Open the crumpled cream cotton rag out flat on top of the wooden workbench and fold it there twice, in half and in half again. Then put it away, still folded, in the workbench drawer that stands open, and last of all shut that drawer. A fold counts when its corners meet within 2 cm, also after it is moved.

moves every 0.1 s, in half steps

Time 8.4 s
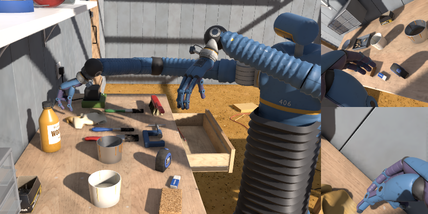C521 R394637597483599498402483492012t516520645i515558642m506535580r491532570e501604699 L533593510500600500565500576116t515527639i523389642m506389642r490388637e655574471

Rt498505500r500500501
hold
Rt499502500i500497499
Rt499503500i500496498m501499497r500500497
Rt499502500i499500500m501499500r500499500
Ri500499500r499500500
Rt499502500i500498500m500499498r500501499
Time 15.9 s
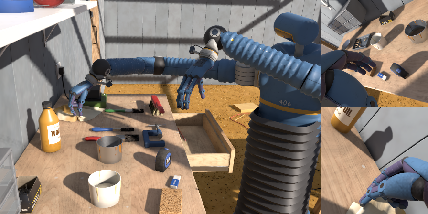C521 R411639584487599490421484441001t517531644i515558643m506535581r491531571e503606707 L532593510500600500565500576116t515527639i523389642m506389642r490388637e654574471

R501532496t498494499
R506520498
R517508494498502501500
R530500488498506501500
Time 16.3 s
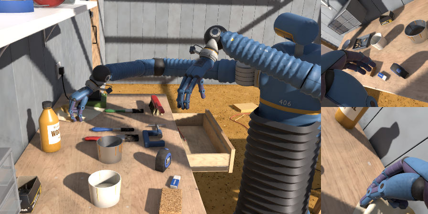C521 R411645583487599490421483441001t516530644i515558643m506535582r491531571e503607707 L533593510500600500565500576116t515527639i523389642m506389642r490388637e655574471

R550500480500510500500t499493500
R569500472500514500500m500499500e499498496
R580500468500516500500t498492500
R582500467502516499500t499493500m501500499
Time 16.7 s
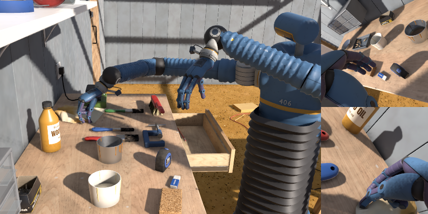C521 R424645578485598490416483449004t515527644i515558642m506534582r491531571e504606708 L533593510500600500565500576116t515527639i523389642m506389642r490388637e655574472

R582500467502514499500t499494500
R578500468500514500500t499494500
R562500476500512500500m500500499
R543498484500508500500t499493500i500501500
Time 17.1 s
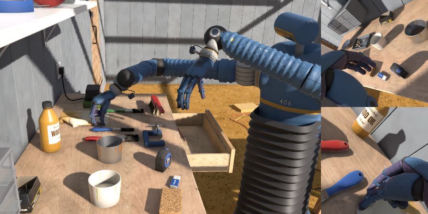C521 R438645572484598492411482457006t515525644i515558642m507534581r491531571e503607706 L533593510500600500565500576116t515527639i523389642m506389642r490388637e654574472

R522486491t499491500i500503500
R508468499501502497500t499495500i499500500
R496442514501504497500t498499500i499499500e499486496
R486424530501506496500t499504500i500498500e501480504
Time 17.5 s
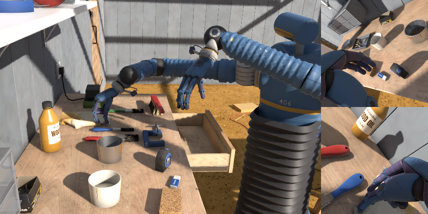C521 R440639572485599493410484459011t516520645i515559643m506533581r491531571e502606705 L532593510500600500565500576116t515527639i523389642m506389642r490388637e655574472

R474424550502510493500t499504500e504478511
R464436564504512492500t499503500
R460436570504514492500
R459438574501516491500t499501500
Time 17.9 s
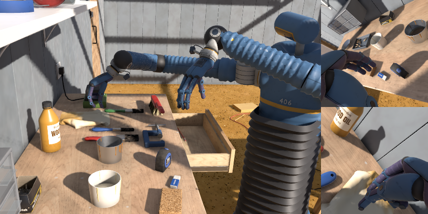C521 R433625585490599496406489467006t516525645i515558643m506534581r491531571e504602708 L533593510500600500565500576116t515527639i523389642m506389642r490388637e655574472

R459438576503516491500t499500499m500501500
R459438574504514492500
R460438570504514492500
R461444567504514492500
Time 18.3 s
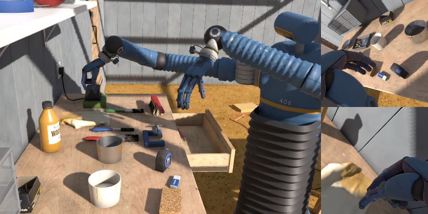C521 R424613601497600498403496477005t516527644i515558643m506534581r491531571e505599711 L533593510500600500565500576116t515527639i523389642m506389642r490388637e655574472

R471456554502510493500t499498499
R482470535503508497500
R493482517502504499500m500500501
hold
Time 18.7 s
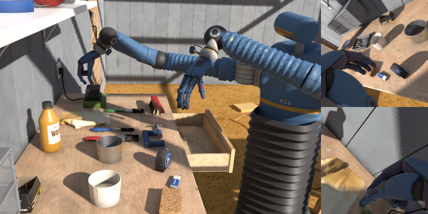C521 R419607609500600500401500483003t516528644i515558643m506535581r491531571e505598711 L533593510500600500565500576116t515527639i523389642m506389642r490388637e655574471

hold
hold
R496502489500504500500e493496483
R489512472500510500500
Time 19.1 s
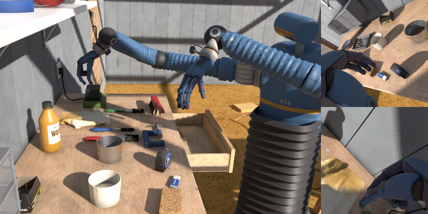C521 R418608607500600500401500485003t516528644i515558643m506534582r491531571e505597710 L533593510500600500565500576116t515527639i523389642m506389642r490388637e655574471

R478526450500518500500
R466536435499524498500t499497498
R463542426499528498500
R462544422500530500500
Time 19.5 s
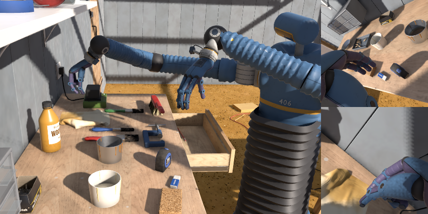C521 R411616593502600499400502503001t517530644i515558643m506535582r491531571e500599696 L532593510500600500565500576116t515527639i523389642m506389642r490388637e655574471

R460544422502528499500e475504390
R460544422500528500500
R460542422500530500500
R462546422500530500500
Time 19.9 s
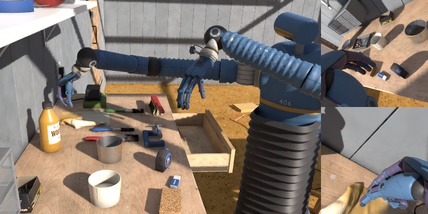C521 R402627577504600499403504524001t517531644i515558643m506535582r491531571e495600673 L533593510500600500565500576116t515527639i523389642m506389642r490388637e655574471

R463546426500526500500 L503496501
R467546437500524500500 L503496501
R480548456500516500500e502510415
R490548476501510502500
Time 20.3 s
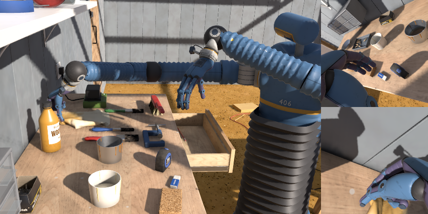C521 R396637565505600499407505538001t517531644i515558643m506535582r491531571e495602652 L532593509500600500565500576116t515527639i523389642m506389642r490388637e654574472

R496536493
R503522501
R510510511
R518500522
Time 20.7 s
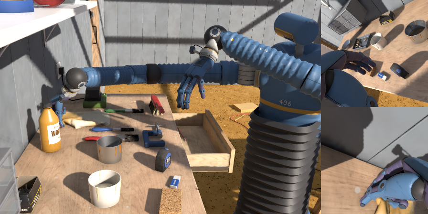C521 R396644566504600499408504539001t517531644i515558643m506535582r491531571e495604652 L533593510500600500565500576116t515527639i523389642m506389642r490388637e654574472

R525494538
R534494552
R539494561
R539496561t499494499e504506570
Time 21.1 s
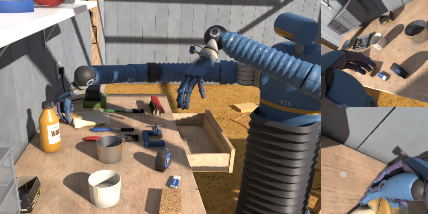C521 R402643576503600498408503539001t517531644i515558643m506535582r491531571e495606667 L533593510500600500565500576116t515527639i523389642m506389642r490388637e654574472

R538494559e508502569
R538494559m500500499e509504566
R540496559t498495500e511506566
R537498555e511506560
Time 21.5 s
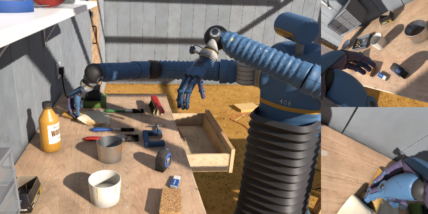C521 R410643589503600498408503539004t517528644i515558643m506535581r491531571e497606683 L533593510500600500565500576116t515527639i523389642m506389642r490388637e655574472

R529494543e510502545
R520492529
R511478515t499495500i500503500
R506462504t499499500i500500499
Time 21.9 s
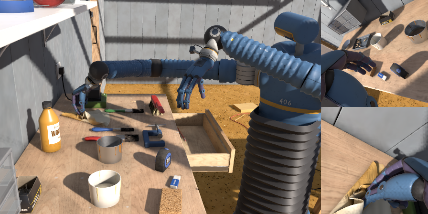C521 R413641595503600498408504539007t516525644i515559642m506535581r491531571e499606691 L533593510500600500565500576116t515527639i523389642m506389642r490388637e655574472

R505438503500496500500i500499500m500500499
R510424505500490500500
R515428514501480502500
R519438521501474502500
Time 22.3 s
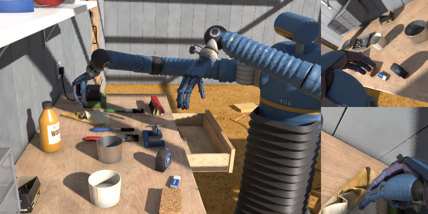C521 R415627597503600499405503530006t516525644i515558643m506534581r491531571e499602693 L533593510500600500565500576116t515527639i523389642m506389642r490388637e655574472

R521446527499470503500
R524450524499466503500
R525452526501464502500
R525452526501466502500m500500501
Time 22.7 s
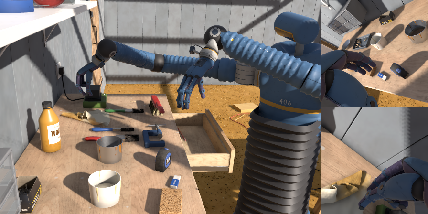C521 R419618602501600500400501505006t516525644i515558643m506534581r491531571e502600703 L533593510500600500565500576116t515527639i523389642m506389642r490388637e655574471

R523452524501468502500t499499499m500500501
R522452522499468503500e514490536
R518462517498474501500t499499499e511490528
R513474513500484500500
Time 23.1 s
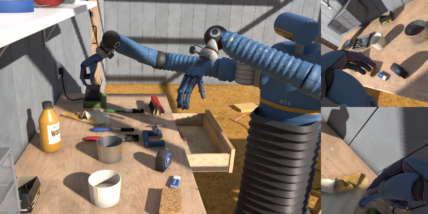C521 R423610606500600500401500486004t516527644i515558643m506534582r491531571e505598711 L533593510500600500565500576116t515527639i523389642m506389642r490388637e655574471

R508486506
R505492503500498500500
hold
hold
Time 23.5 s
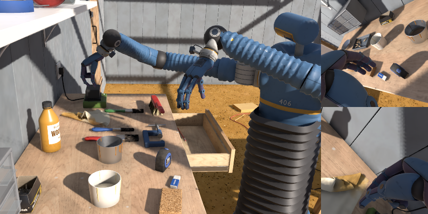C521 R423609607500600500402500483003t516528644i515558643m506534582r491531571e505598712 L532593510500600500565500576116t515527639i523389642m506389642r490388637e654574472

R498500494500506500500t499495499i500502500
R492508488500514500500t499492499i500505500
R485516480500524500500t499488499i500508500
R478522471500532500500
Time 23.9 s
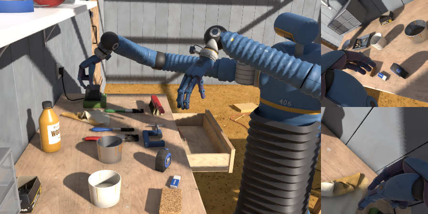C521 R421612604500600500400500496011t516523644i515564643m506534582r491531571e504598709 L533593510500600500565500576116t515527639i523389642m506389642r490388637e655574471

R475524468501534502500
R475524468501536502500
R474524471501538502500
R475524468501536502500
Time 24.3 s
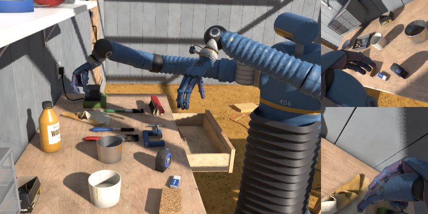C521 R414619597500600500403500522015t516520644i515566643m506534582r491531571e500600696 L533593510500600500565500576116t515527639i523389642m506389642r490388637e654574472

R475524468500536500500
R477524469500534500500e484500430
R482518476503526501500e490500444
R489508485501518502500
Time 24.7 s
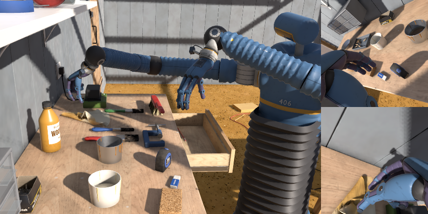C521 R409624591500600500410500543015t516520644i515566643m506534582r491531571e497600684 L532593510500600500565500576116t515527639i523389642m506389642r490388637e654574472

Rm500501500
hold
hold
hold
hold
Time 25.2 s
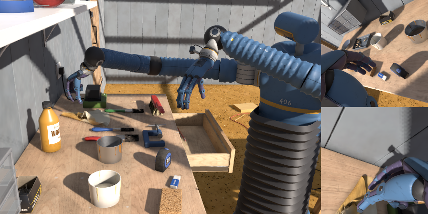C521 R409624591500600500411500545015t516520644i515566643m506534582r491531571e497600682 L533593510500600500565500576116t515527639i523389642m506389642r490388637e655574472

R509508495499506498500t499498498i500498499
R517526493499512498500
R522546489499516496500
R524556488496518495500
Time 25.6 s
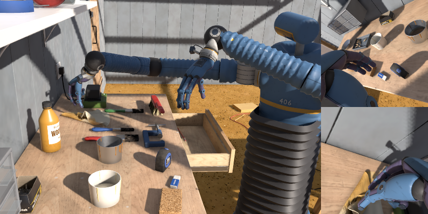C521 R411630589501600499414502552010t517524644i515565642m506534582r491531571e496603681 L533593510500600500565500576116t515527639i523389642m506389642r490388637e655574472

R518556492497514497500
R510548499499508498500
R504534501t499493499
R504520499m500500499e498504492
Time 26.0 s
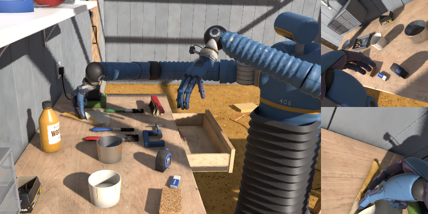C521 R413642588503600498418504557010t517524644i515565642m506535582r491531571e497607681 L532593510500600500565500576116t515527639i523389642m506389642r490388637e655574472

R504508499t498494499e498500492
R503498501
Rt498496500m501500499
Rt499502500
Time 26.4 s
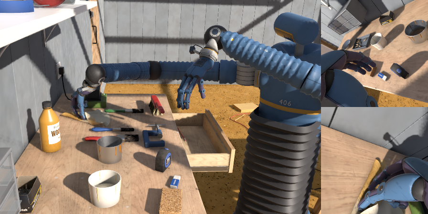C521 R413643588503600498418504557013t516522644i515565642m506534582r491531571e496606681 L533593510500600500565500576116t515527639i523389642m506389642r490388637e654574472

Rt499505500i500496501
hold
Rt498505499i499496500
Rt498504500i499494500m500500499
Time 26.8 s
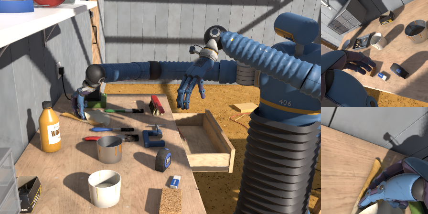C521 R413643588503600498418504557006t516527644i515561643m507534581r491531571e496607681 L533593510500600500565500576116t515527639i523389642m506389642r490388637e654574472

Rt499504500i500494500
Rt499505500i500494500
Ri500494499
Ri500494499
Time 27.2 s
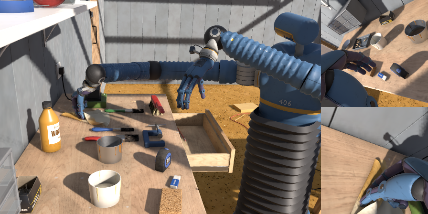C521 R413643588503600498418504557000t516531644i515554642m507535581r491531571e496607681 L533593510500600500565500576116t515527639i523389642m506389642r490388637e654574472

Rt499503499i500494500
Ri500495500
Rt499504499i500495500
Rt498505499i500495500
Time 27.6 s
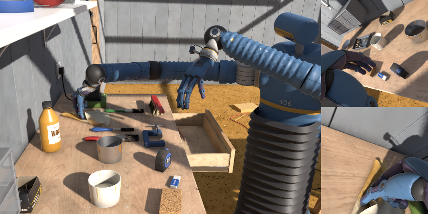C521 R413643588503600498418504557000t516533644i515548642m507535581r491531571e496607681 L533593510500600500565500576116t515527639i523389642m506389642r490388637e654574472

Rt498505499i500495500
Rt499505499i501494499
Rt499505499
Ri501495499
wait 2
Rt499505499
hold
Rt499505500i501491496
Rt500516498i504480490m500499496r500500497
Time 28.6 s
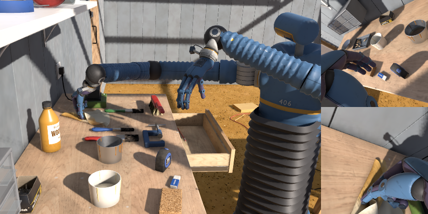C521 R413643588503600498418504557000t516534644i515545644m506535581r491531571e496607681 L533593510500600500565500576116t515527639i523389642m506389642r490388637e654574472

Rt501528495i506471483m500500496r500500496
Rt502534494i507469481m500500496
Rt501533494m500500496r500501496
Rm500500496r500501496
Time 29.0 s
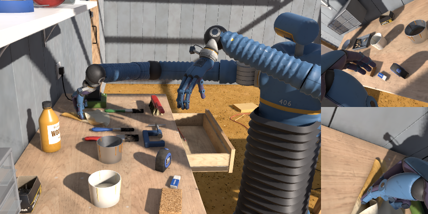C521 R413643588503600498418504557000t516535644i515544643m506536578r491532565e496607681 L533593510500600500565500576116t515527639i523389642m506389642r490388637e654574472

hold
Rm500500496r500501497
R502494499r500501497
R501486496499498504500r500501497
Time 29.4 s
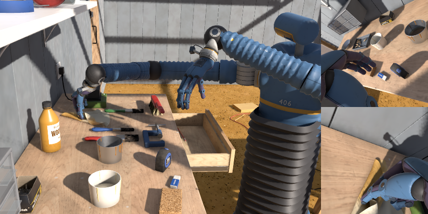C521 R413643588503600498418504557000t516535644i515544643m506536577r491533561e496607681 L533593510500600500565500576116t515527639i523389642m506389642r490388637e654574472

R496474489498494507500m501500496r500501497
R489466478494488508500r500501497
R480466464493484511500r500502498
R471476450490482509500m500500496
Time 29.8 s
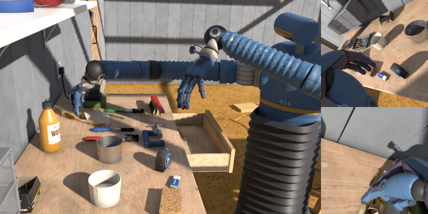C521 R409637582497600494413501549000t516535644i515544643m507536577r491535558e496606679 L533593510500600500565500576116t515527639i523389642m506389642r490388637e654574472

R464488440488480508500
R461496437488480508500t500517498i503485491r500500501
R461500439488482508500m500500496r500499502e497508453
R464508442487484506500i503486491r500500501e497506453
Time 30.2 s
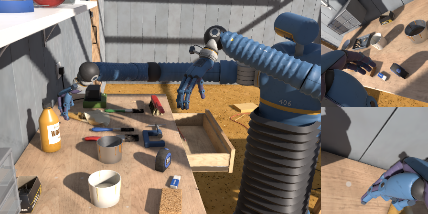C521 R400638568494599485407500537000t516536644i515545643m506537576r491535559e495606671 L532593510500600500565500576116t515527639i523389642m506389642r490388637e654574472

R469516449487486506500t500518497i503484491r500501497
R472522452489488506500t500509498i502491495r500501497
R474522458490488503500t499501499i500497499r500501497
R481516466492490502500t499500499i500498499m500500497r500499502
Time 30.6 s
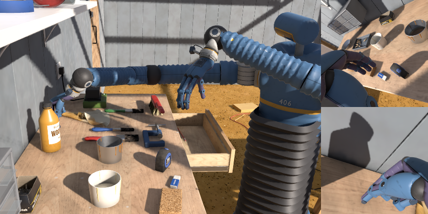C521 R394643558494597477404501528000t517536643i515547643m506537575r491536556e495609663 L533593510500600500565500576116t515527639i523389642m506389642r490388637e654574472

R487510479495494504500t499499499r500498505
R496502489497498503500t499499499i500497498m500499498r500497506
Rm500498499r500498505
Rr500499504
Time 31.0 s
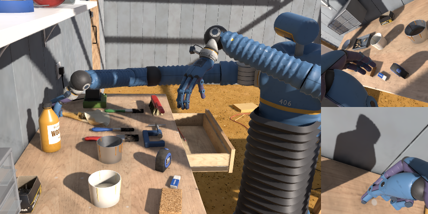C521 R392644556493597475403500526000t517536643i514548643m506536576r491533563e495610661 L533593510500600500565500576116t515527639i523389642m506389642r490388637e654574472

Rr500500502
R505494503m500499499
R509484510502502499500t499492500i500504500m499499500r500499501
R514470518506504498500t499480500i499517501m499499502r500499504
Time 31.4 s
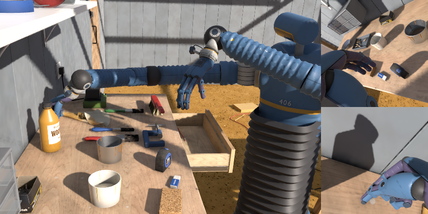C521 R393643557493597476404500527000t517534644i515549643m506536577r491533565e495610661 L532593510500600500565500576116t515527639i523389642m506389642r490388637e654574472

R523452532511506496500t499473500i499526501m499500503r500498506
R534440546515510495500t499476499m499500503e500474513
R540440559517510494500i501512499m499500503e499470523
R544450570517510494500t499494499
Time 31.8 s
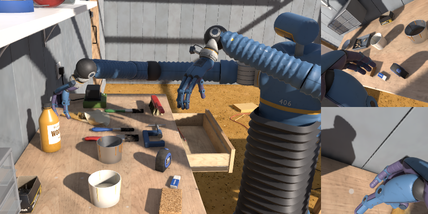C521 R400632568495599487406500533029t516511644i514574643m505535580r491531570e495604667 L533593510500600500565500576116t515527639i523389642m506389642r490388637e654574472

R546460578515510493500i501500499m501499501
R545468582513510494500t499499499i500499500
R545472580511508494500
R543474574511508494500t499500500i500498500e508490550
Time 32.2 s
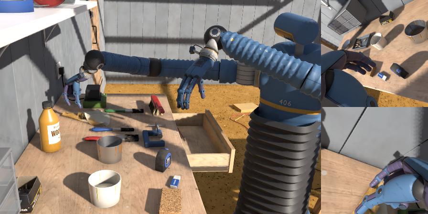C521 R409626585498600496408500540028t516511644i515574643m506534581r491531570e496602680 L533593510500600500565500576116t515527639i523389642m506389642r490388637e654574472

R534478558509506495500
R523482539507504496500
R513494521m500500499
hold
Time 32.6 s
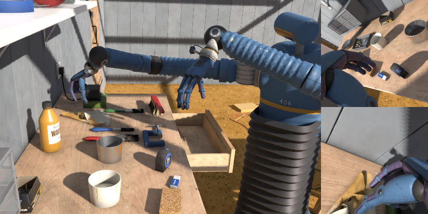C521 R413624593500600500409500542028t516510644i515572643m506534580r491531570e497601687 L533593510500600500565500576116t515527639i523389642m506389642r490388637e655574472

Ri500499499
R504494499t499500501
hold
hold
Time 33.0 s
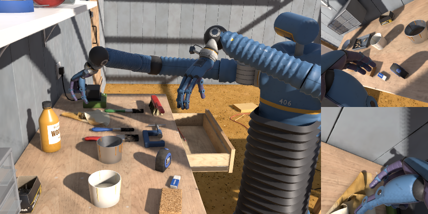C521 R413624593500600500409500542027t516511645i515571642m506534580r491531570e497601687 L532593510500600500565500576116t515527639i523389642m506389642r490388637e654574472

R508500498500496500500t499499500i500501500
R511508494500490500500
R518520490499480498500
R523528486499474496500
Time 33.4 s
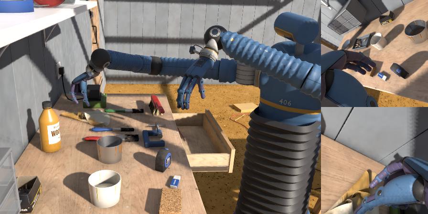C521 R415628591501600500405501532028t515510645i515572642m506534580r491531570e498602689 L533593510500600500565500576116t515527639i523389642m506389642r490388637e654574472

R521534487499474496500t499499500
R518536490497478499500
R512540492497486499500
R508538498
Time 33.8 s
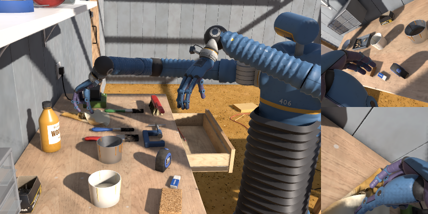C521 R418637589503600499402503519029t515509645i515572642m506534580r491531570e499605693 L533593510500600500565500576116t515527639i523389642m506389642r490388637e655574472

R506530498
R503516501
R503506501t500500499
hold
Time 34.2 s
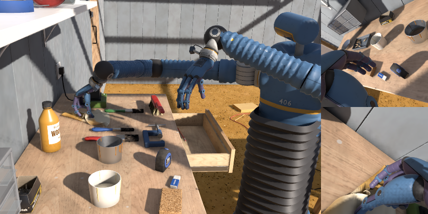C521 R418641589503600499402503520029t515509645i515572642m506534580r491531570e499606694 L533593510500600500565500576116t515527639i523389642m506389642r490388637e654574472

Rt500501499m501500500
Rt499499500i500499500
Rt499503500i500495500
Rt499505500
Rt499504500i500495500
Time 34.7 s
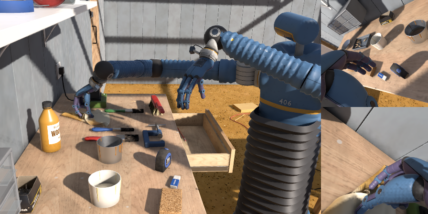C521 R418641589503600499402503520025t516511644i515568642m506535580r491531570e499606694 L533593510500600500565500576116t515527639i523389642m506389642r490388637e654574472

Rt499505500i500495500
Rt499505500
Ri500495500
Rt499505500i500495500
